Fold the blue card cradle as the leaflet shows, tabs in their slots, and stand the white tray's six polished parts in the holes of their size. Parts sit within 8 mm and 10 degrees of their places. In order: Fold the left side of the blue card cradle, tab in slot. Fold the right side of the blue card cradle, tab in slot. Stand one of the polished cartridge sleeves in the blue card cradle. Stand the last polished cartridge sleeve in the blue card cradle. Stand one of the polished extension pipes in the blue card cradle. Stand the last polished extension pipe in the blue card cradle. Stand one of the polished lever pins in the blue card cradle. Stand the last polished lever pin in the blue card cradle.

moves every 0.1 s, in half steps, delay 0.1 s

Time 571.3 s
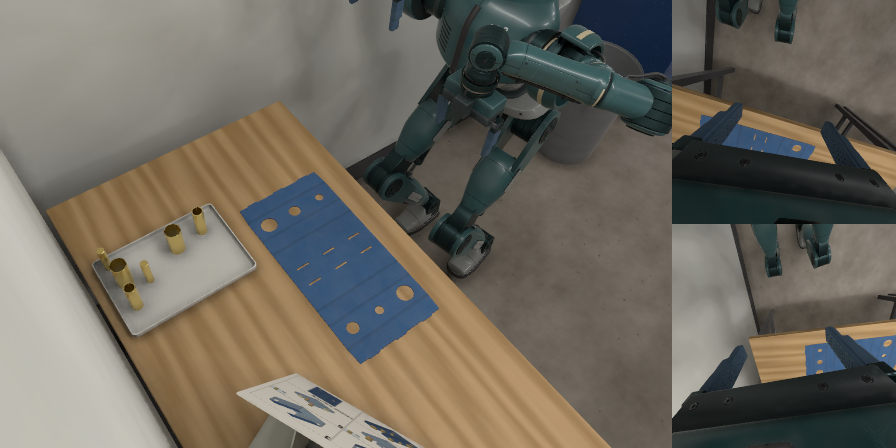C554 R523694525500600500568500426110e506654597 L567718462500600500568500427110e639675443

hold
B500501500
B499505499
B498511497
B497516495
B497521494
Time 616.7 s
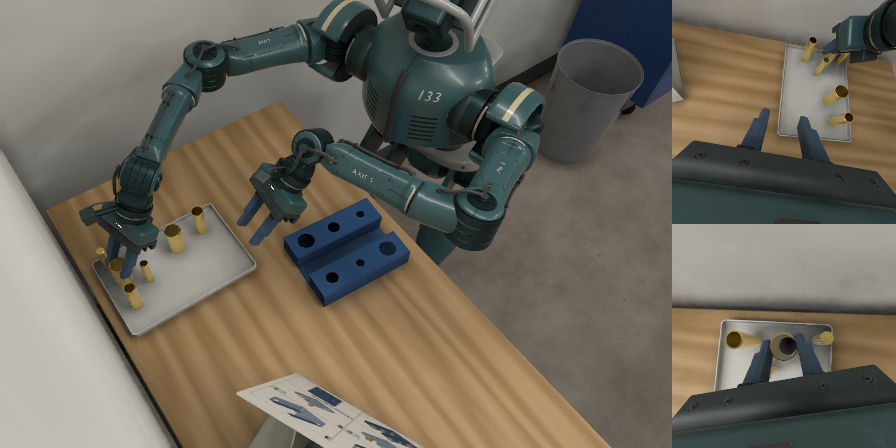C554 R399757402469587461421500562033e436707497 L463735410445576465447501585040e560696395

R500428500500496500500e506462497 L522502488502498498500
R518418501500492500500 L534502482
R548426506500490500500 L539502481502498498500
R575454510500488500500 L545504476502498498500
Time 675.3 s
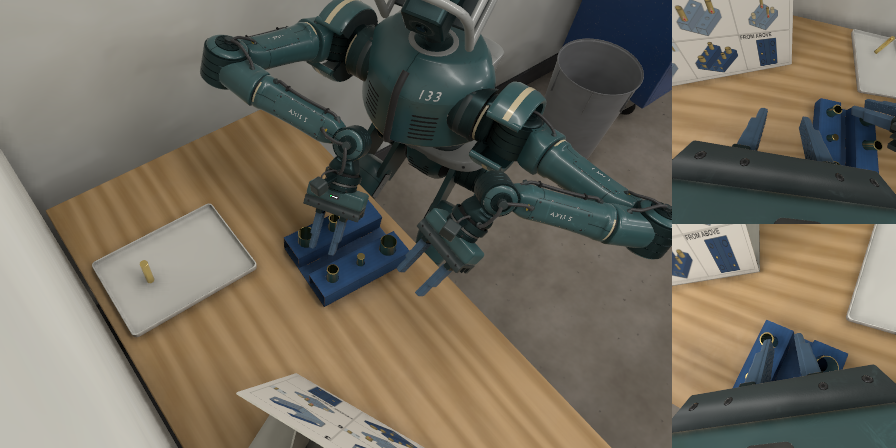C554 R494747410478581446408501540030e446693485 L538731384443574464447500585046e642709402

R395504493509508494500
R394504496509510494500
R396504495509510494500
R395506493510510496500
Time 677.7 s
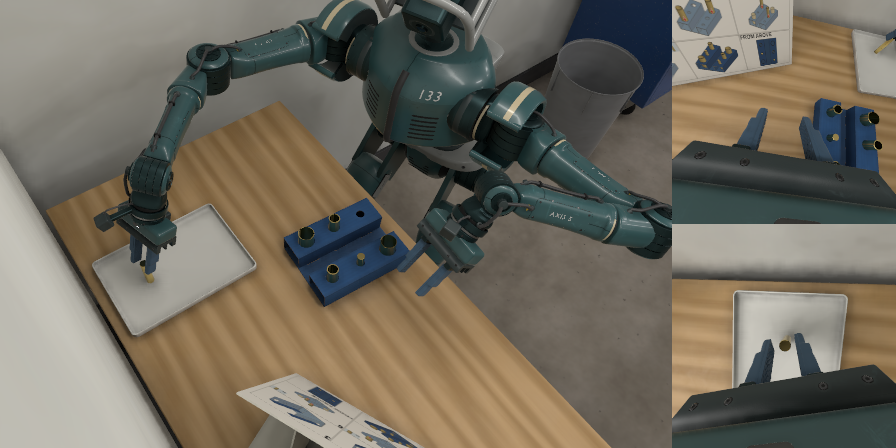C554 R412757404479594473421500562030e438706493 L538731384443574464447500585046e642709402

R500512500
R500506500
hold
hold
R500500500500500500479
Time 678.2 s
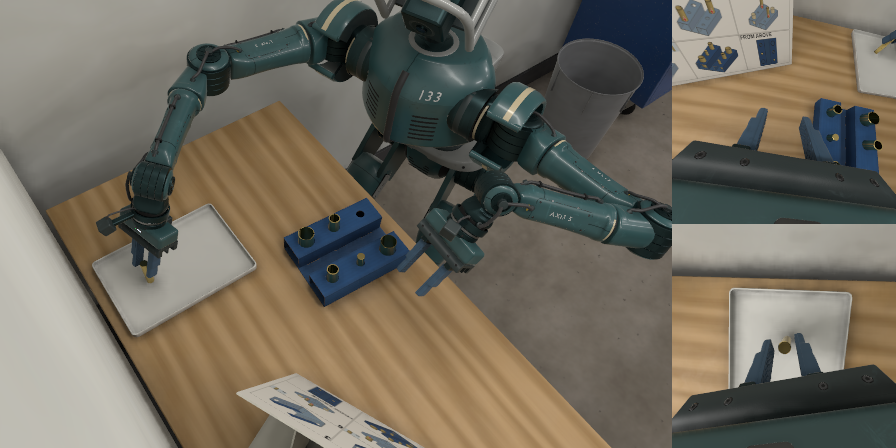C554 R412759404479594473421500562030e438707493 L538731384443574464447500585046e641709402

hold
hold
hold
hold
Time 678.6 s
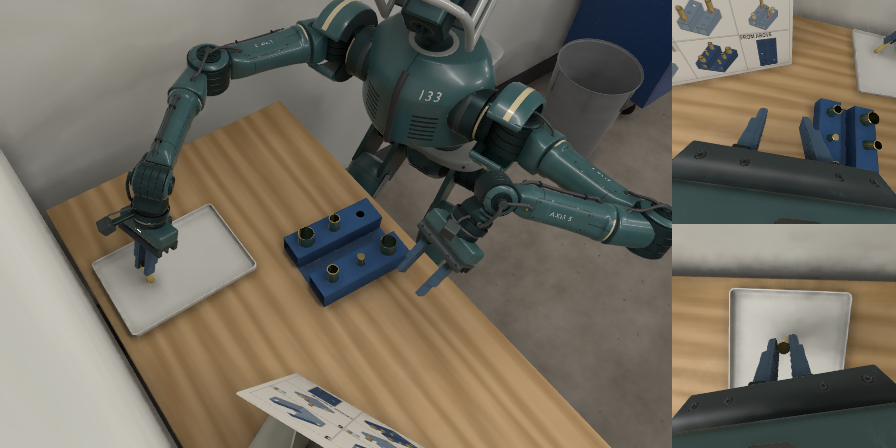C554 R412759404479594473421500562015e438707493 L538731384443574464447500585046e641709402

hold
R500500500500500500494
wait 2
R500496500
R500492500
R500480500500498500500
R502464500500496500500
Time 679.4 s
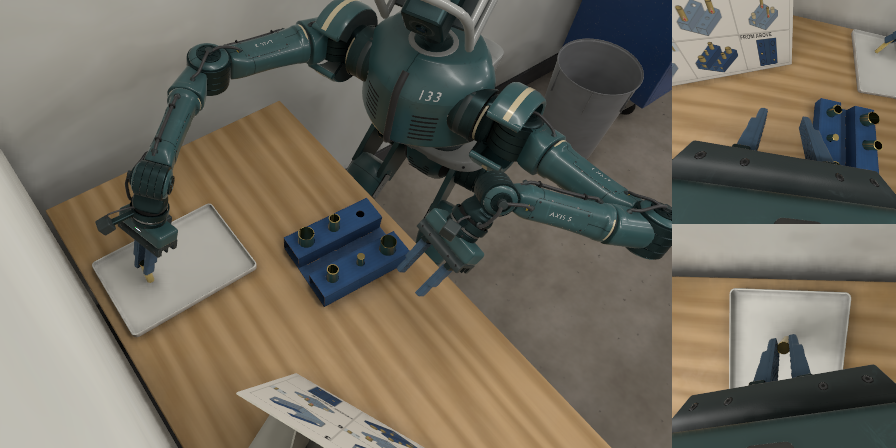C554 R412757404479594473421500561015e438706493 L538731384443574464447500585046e641709402

R502438500500494500500
R504416499500492500500
R517406505500488500500
R537416512502484500500
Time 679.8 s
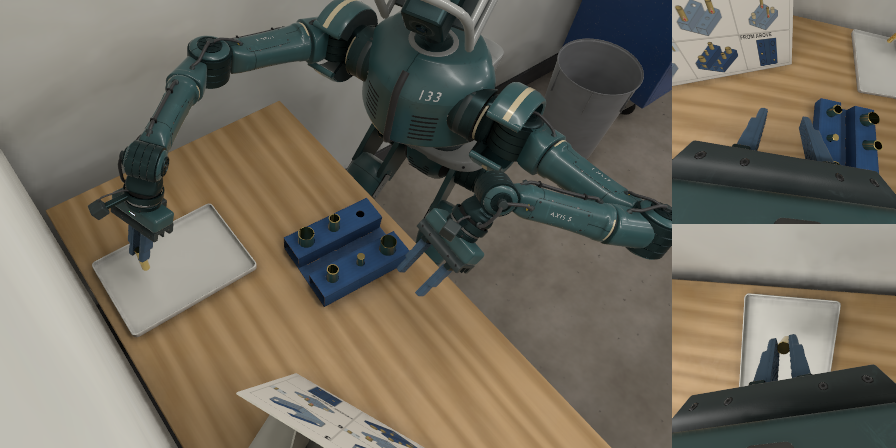C554 R413741404481594472417500556015e439699493 L538731384443574464447500585046e641709402

R564448522502478500500e490466534
R590480529500470500500
R599498536500468500500
R604502537500468498500
